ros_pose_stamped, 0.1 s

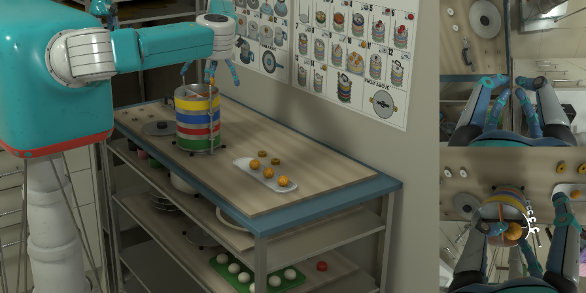R 508 -31 226, -14 7 -99, -76 -65 6, 24, tips 0 -19 123, 81 0 119, 0 19 123, -81 0 119. L 366 327 302, 0 1 -100, -78 -63 -1, 17, tips 0 15 123, 16 0 123, 0 -15 123, -15 0 123. Base. Camera -493 -1446 750, 54 74 -39, 80 -60 -2
right_pose: {position: {x: 0.5080, y: -0.0306, z: 0.2256}, orientation: {x: -0.905, y: 0.419, z: 0.078, w: 0.001}}
right_gripper: {position: 0.0243}
right_thumb: {thumb_x: 0.0000, thumb_y: -0.0191, thumb_z: 0.1232}
right_index: {index_x: 0.0808, index_y: 0.0000, index_z: 0.1188}
right_middle: {middle_x: 0.0000, middle_y: 0.0186, middle_z: 0.1230}
right_ring: {ring_x: -0.0806, ring_y: 0.0000, ring_z: 0.1188}
left_pose: {position: {x: 0.3662, y: 0.3272, z: 0.3022}, orientation: {x: -0.903, y: 0.430, z: 0.002, w: 0.004}}
left_gripper: {position: 0.0173}
left_thumb: {thumb_x: 0.0000, thumb_y: 0.0153, thumb_z: 0.1231}
left_index: {index_x: 0.0156, index_y: 0.0000, index_z: 0.1231}
left_middle: {middle_x: 0.0000, middle_y: -0.0154, middle_z: 0.1228}
left_ring: {ring_x: -0.0151, ring_y: 0.0000, ring_z: 0.1232}
base: {forward: 0.0000, left: 0.0000, turn_left: 0.000}

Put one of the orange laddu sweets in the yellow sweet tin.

right_pose: {position: {x: 0.5081, y: -0.0300, z: 0.2166}, orientation: {x: -0.905, y: 0.419, z: 0.078, w: 0.001}}
right_gripper: {position: 0.0095}
right_thumb: {thumb_x: 0.0000, thumb_y: -0.0133, thumb_z: 0.1204}
right_index: {index_x: 0.0808, index_y: 0.0000, index_z: 0.1187}
right_middle: {middle_x: 0.0000, middle_y: 0.0105, middle_z: 0.1198}
right_ring: {ring_x: -0.0815, ring_y: 0.0000, ring_z: 0.1184}
left_pose: {position: {x: 0.3663, y: 0.3273, z: 0.3021}, orientation: {x: -0.903, y: 0.430, z: 0.002, w: 0.004}}
left_gripper: {position: 0.0172}
left_thumb: {thumb_x: 0.0000, thumb_y: 0.0146, thumb_z: 0.1223}
left_index: {index_x: 0.0155, index_y: 0.0000, index_z: 0.1237}
left_middle: {middle_x: 0.0000, middle_y: -0.0157, middle_z: 0.1229}
left_ring: {ring_x: -0.0154, ring_y: 0.0000, ring_z: 0.1233}
